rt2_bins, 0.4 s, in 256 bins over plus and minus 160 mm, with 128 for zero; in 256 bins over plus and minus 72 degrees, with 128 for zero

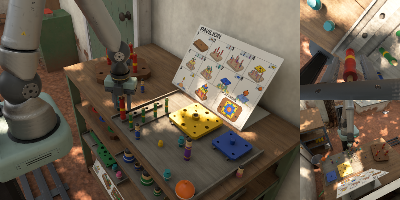R 349 -40 939, -1 0 -100, 71 -71 0, 42. Base. Camera -2 -743 1533, 46 67 -59, 83 -56 0

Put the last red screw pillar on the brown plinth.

0 128 128 128 128 128 128 255 128 128 128
